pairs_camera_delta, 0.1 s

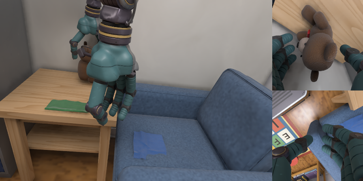R -90 73 550, -15 87 48, 44 -37 82, 26, tips 0 -29 232, 37 26 235, 0 26 234, -37 26 235. L -296 -227 1045, -27 78 57, -73 23 -65, 141, tips 0 85 232, 37 -85 234, 0 -85 235, -37 -85 235. Camera 1128, 15 -87 -47

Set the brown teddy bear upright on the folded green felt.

R: position x=+0 y=+0 z=+0 grip=+1 thumb thumb_x=+0 thumb_y=+0 thumb_z=+0 index index_x=+0 index_y=+0 index_z=+0 middle middle_x=+0 middle_y=+0 middle_z=+0 ring ring_x=+0 ring_y=+0 ring_z=+0 | L: position x=+0 y=+0 z=+0 grip=-7 thumb thumb_x=+0 thumb_y=-2 thumb_z=+0 index index_x=+0 index_y=+8 index_z=+0 middle middle_x=+0 middle_y=+6 middle_z=+0 ring ring_x=+0 ring_y=+7 ring_z=+0
